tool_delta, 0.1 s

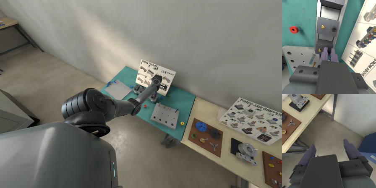R 431 696 -267, 62 79 3, 20 -11 -97, 94. L 148 819 575, 0 100 0, 51 0 86, 12. Base. Head 76 56. Camera 1800, 0 83 56, 100 0 0

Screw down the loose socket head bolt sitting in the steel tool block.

R501500500 L500501500500500553488 B500500500
